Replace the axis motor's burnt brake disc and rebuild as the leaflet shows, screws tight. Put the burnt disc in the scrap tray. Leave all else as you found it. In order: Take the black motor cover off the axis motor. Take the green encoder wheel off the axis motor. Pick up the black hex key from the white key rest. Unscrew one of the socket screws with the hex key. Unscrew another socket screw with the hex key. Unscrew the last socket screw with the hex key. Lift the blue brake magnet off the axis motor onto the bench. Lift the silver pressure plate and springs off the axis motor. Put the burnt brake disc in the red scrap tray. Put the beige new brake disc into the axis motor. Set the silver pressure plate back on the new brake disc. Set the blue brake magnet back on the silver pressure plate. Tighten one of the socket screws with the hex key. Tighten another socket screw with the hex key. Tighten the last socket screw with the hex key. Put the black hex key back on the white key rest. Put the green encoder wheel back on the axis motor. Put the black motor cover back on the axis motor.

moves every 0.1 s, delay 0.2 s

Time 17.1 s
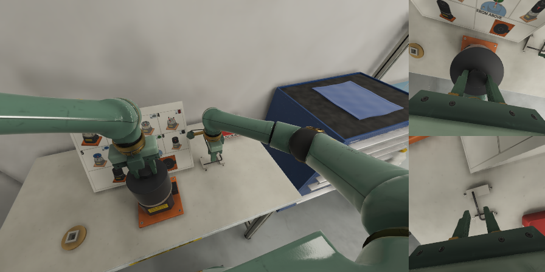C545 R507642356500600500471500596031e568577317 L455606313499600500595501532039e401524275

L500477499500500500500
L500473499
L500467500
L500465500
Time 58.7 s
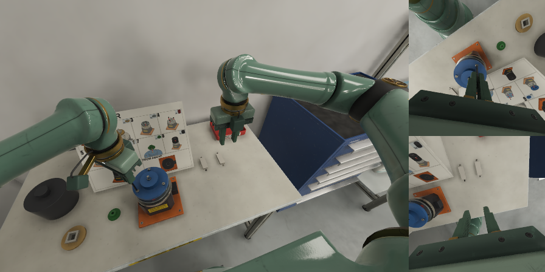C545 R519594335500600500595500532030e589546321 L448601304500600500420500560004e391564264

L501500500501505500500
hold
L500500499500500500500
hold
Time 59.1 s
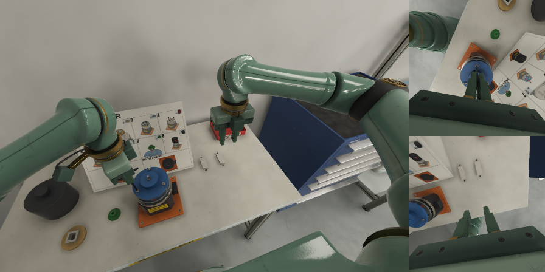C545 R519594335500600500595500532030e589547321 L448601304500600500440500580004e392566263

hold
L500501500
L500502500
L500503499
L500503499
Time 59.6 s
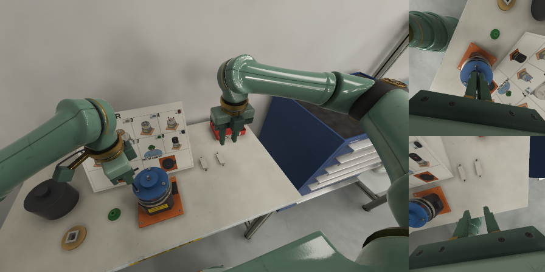C545 R519594335500600500595500532030e589547321 L448601304500600500440500580004e392567263

L500502500500486500500
L500502500500464500500
L500500500499449500500
L500500499500444500500e494484502
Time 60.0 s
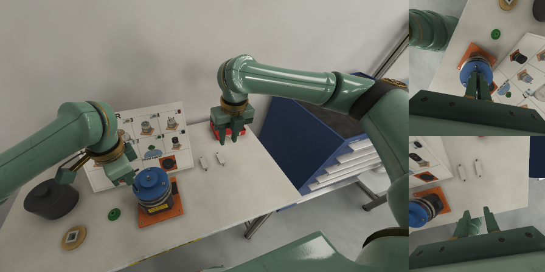C545 R519594335500600500595500532030e589546321 L448603304500600500429500571004e391565263

L500500499500444500500
L500499499500444500500
L500499499499444499500
L500499499499443499500e496485501
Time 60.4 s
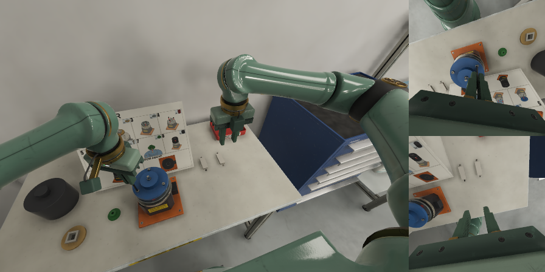C545 R519594335500600500595500532030e589546321 L448603304500600501400500508004e389560264

L501499499499443499500
L501499498499443500500
L501499498499443500500
L501499499500443499500e498487501
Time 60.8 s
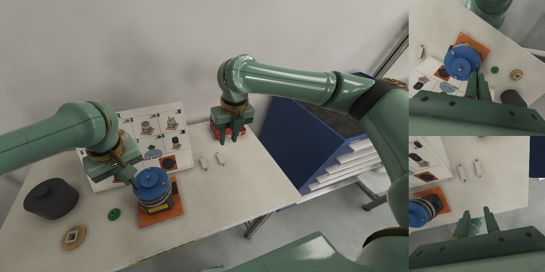C545 R519594335500600500595500532030e589546321 L447603304500600500426500433004e388553264

L501499499500444499500
L501500499500444499500
L501500499499443499500
L501500499499443499500
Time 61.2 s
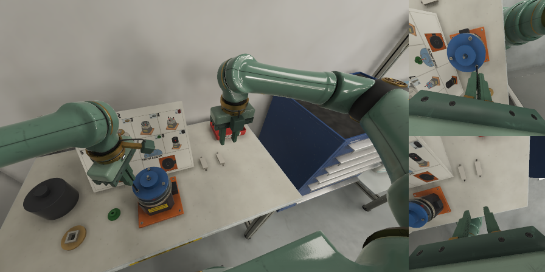C545 R519594335500600500595500532030e589546321 L448602304499600500498500400004e387547265

L501500499499443499500
L501500499500443499500e501488501
L501500499500443499500
L500500499499444499500
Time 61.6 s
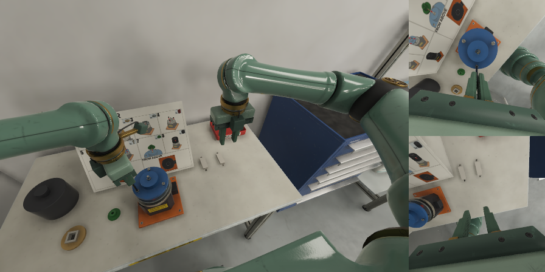C545 R519594335500600500595500532030e589546321 L448602304500600500578500438004e387538266

L500500499499444499500
L500500499499443499500
L500500499499443500500
L500500499499443500500e504487502
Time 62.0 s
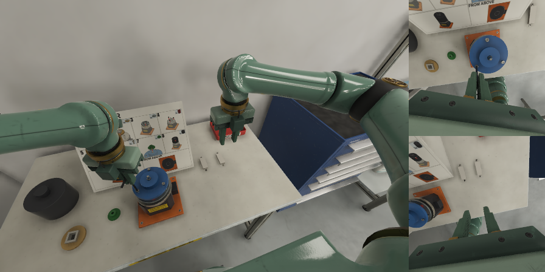C545 R519594335500600500595500532030e589546321 L448602304500600500600500504004e388534266

L500500499500443500500
L500500499500443499500
L500499499500457499500
L500496499499479500500
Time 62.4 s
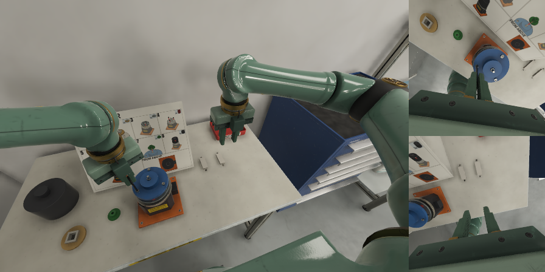C545 R519594335500600500595500532030e589546321 L448602304500600500565500576004e389528267

L500494499499497500500
L500494499500518500500
L500497499501540500500
L500499500500553501500
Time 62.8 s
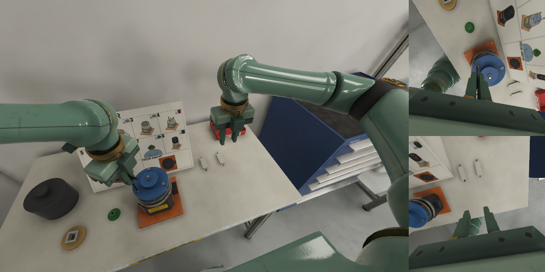C546 R519594335500600500595500532030e589546321 L448601304500600500534500594004e390524266

L500499500500556501500
L501499500500557501500e495520499
L500500500500556500500
L499500500500556500500
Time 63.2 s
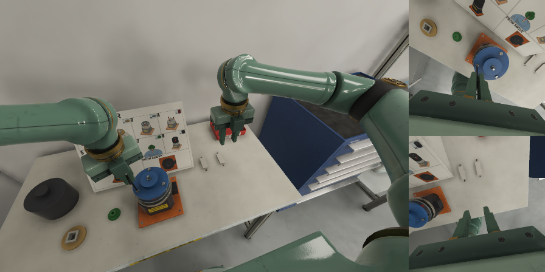C545 R519594335500600500595500532030e589546321 L448600304500600500584500555004e389528266

L500500500501557500500
L501500499501557501500
L501500499500557501500
L500499499500557500500
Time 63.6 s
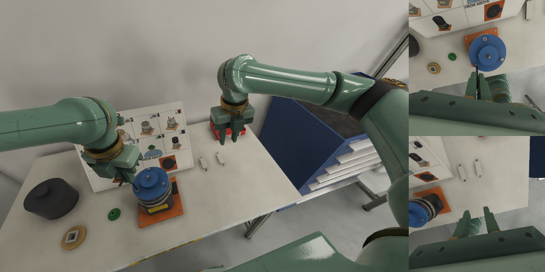C545 R519594335500600500595500532030e589546321 L448601304500600500594500466004e387538266

L500499500500557500500
L500500500501557501500
L500500500501556501500e501518499
L500500499500556500500
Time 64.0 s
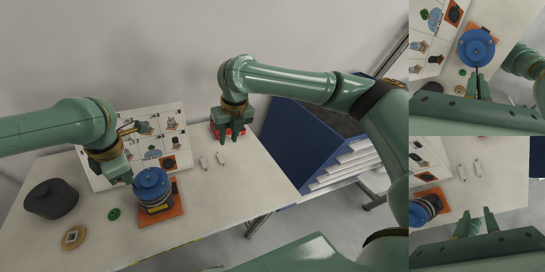C545 R519594335500600500595500532030e589546321 L448600304500600500540500408004e387543265

L500500499500556500500
L500500500501557501500
L500500500501557501500
L500499500500557501500e503518499
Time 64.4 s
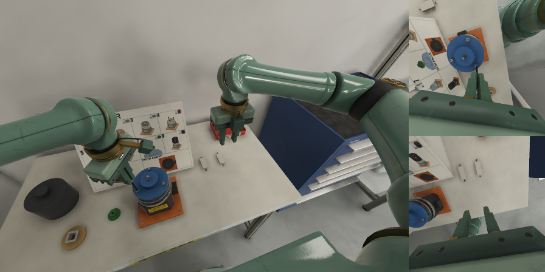C545 R519594335500600500595500532030e589547321 L448601304500600500470500404004e387549265

L500499499500557500500
L500500500500557500500
L500500500501556501500
L500500500501556501500
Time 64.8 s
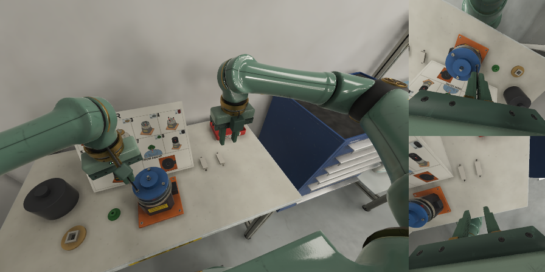C545 R519594335500600500595500532030e589546321 L448600304500600500406500467004e389557264

L500500499501556500500e506519498
L500500499500557500500
L500500499500556501500
L500500500500538501500
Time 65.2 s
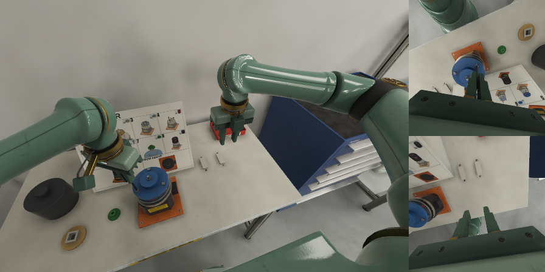C545 R519594335500600500595500532030e589546321 L448600304500600500411500545004e391564263

L500500500500517500500
hold
hold
hold
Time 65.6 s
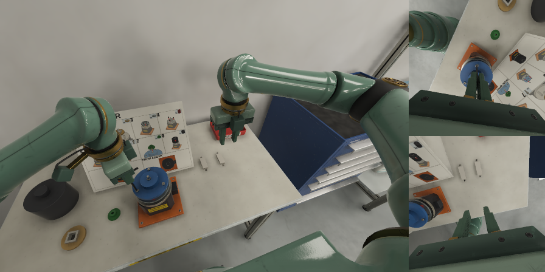C545 R519594335500600500595500532030e589546321 L448600304500600500440500580004e392567263

L500500500
L501502500
L501503500
L500503500e503507498
L500502500e502506498
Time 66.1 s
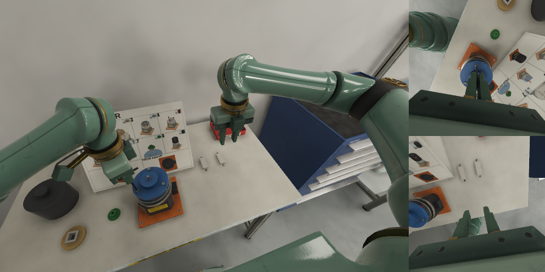C545 R519594335500600500595500532030e589546321 L448601304500600500440500580004e392567263

L500502499500499500500
L500501500501482500500
L500500500500460500500
L500499500500447500500
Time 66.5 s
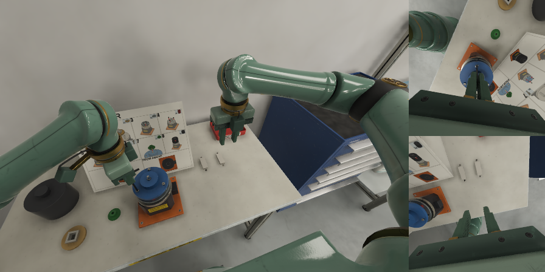C545 R519594335500600500595500532030e589546321 L448602304500600500439500580004e393569263

L500499499500443500500e494484502
L500499499500443499500
L500499499500443499500
L500499499499443499500
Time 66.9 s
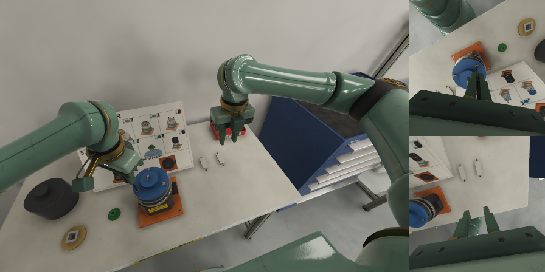C545 R519594335500600500595500532030e589546321 L448602304500600500401500514004e390562263

L500499499499443500500
L501499499499443500500e497485502
L501499499500444499500
L501499499500443499500
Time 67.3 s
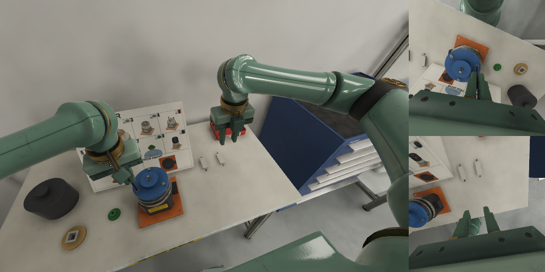C545 R519594335500600500595500532030e589546321 L447602304500600500422500438004e388554264

L501499499499443499500
L501499499499444499500
L501499499500444499500e499487501
L501499499500443499500
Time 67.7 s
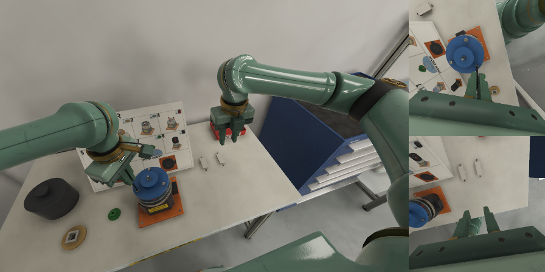C545 R519594335500600500595500532030e589547321 L447602304499600500493500400004e387547265

L501500500500443499500
L501500500500443499500
L501500500500444499500
L500500500500443499500
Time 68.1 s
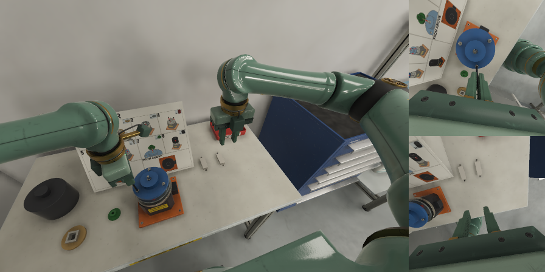C545 R519594335500600500595500532030e589547321 L448602304499600500567501426004e387541266

L500500500500443499500e501488501
L500500499500443499500
L500500499500444499500
L500500499500444499500
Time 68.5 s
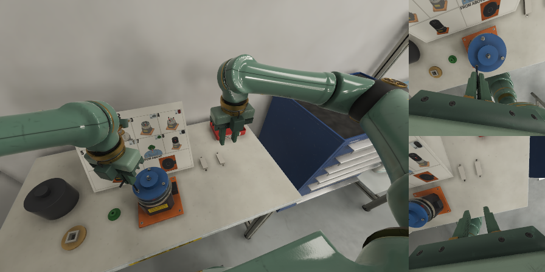C545 R519594335500600500595500532030e589546321 L448602304500600500600500499004e388535266

L500500499499443499500
L501500499499443500500
L501500499499445500500e503487501
L500498499500462500500
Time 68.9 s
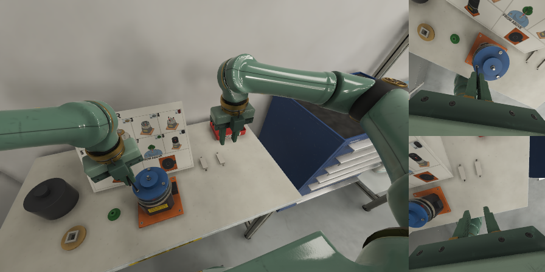C545 R519594335500600500595500532030e589546321 L447602304500600500569500572004e389528267

L500496499500484499500
L500494499500500500500
L500494499500522500500
L501496500500544500500
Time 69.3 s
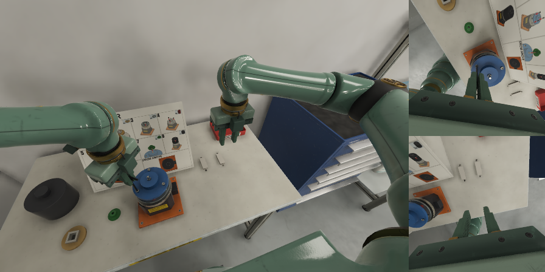C545 R519595335500600500595500532030e589547321 L447602304500600500531500595004e389527267

L500499500500555500500
L500500500500556501500
L500500500500557501500
L500499500500557501500e498518500
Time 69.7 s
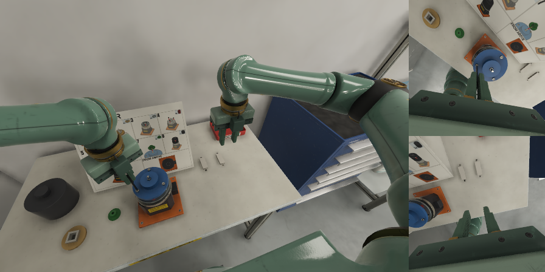C545 R519595335500600500595500532030e589547321 L448601304500600500580500560004e388531266

L500500499501557501500
L500500499501556500500
L500499500500557500500
L500500500500557501500
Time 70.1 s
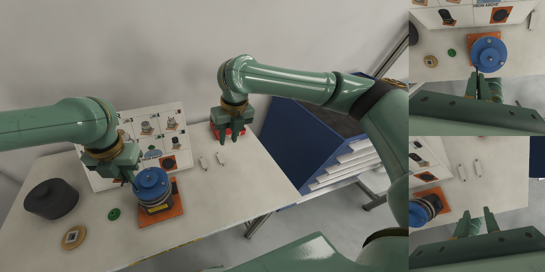C545 R519594335500600500595500532030e589546321 L448600304500600500598500482004e387538266

L500500500500556501500
L500500499500556501500e500518499
L500500499500557500500
L500500499501557500500
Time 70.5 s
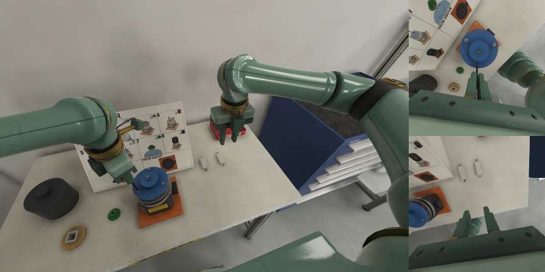C545 R519594335500600500595500532030e589546321 L448600304500600500554500416004e387544265

L500500500501557501500
L500500500501556501500
L500500500500556501500
L500499499500556501500e502518498
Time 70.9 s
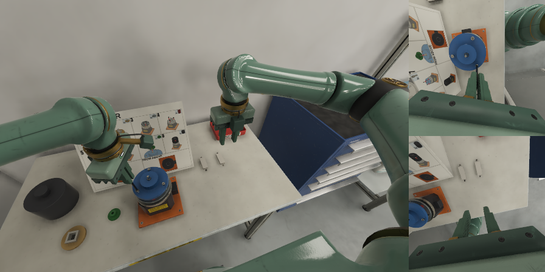C545 R519594335500600500595500532030e589546321 L448600304500600500475500403004e388550265

L500499499500556500500
L500500500500557500500
L500500500501557501500
L500500500501557501500e505519498
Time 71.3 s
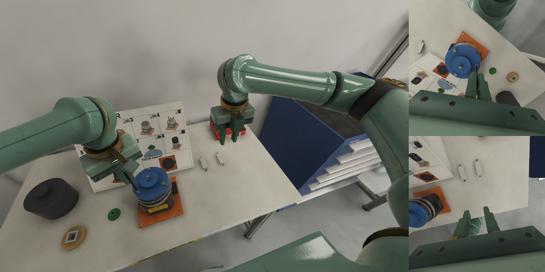C545 R519594335500600500595500532030e589546321 L448600304500600500418500443004e389556264

L500500499501556500500
L500500499500557500500
L500500500500557501500
L500500500500553501500
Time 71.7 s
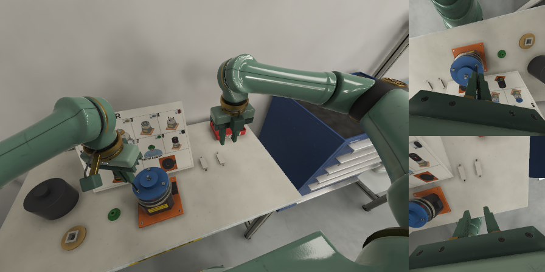C545 R519594335500600500595500532030e589546321 L447600304500600500405500531004e391564263

L500500500501533500500e502505499
L501500499500513500500
L500499499
L500499499500500500500
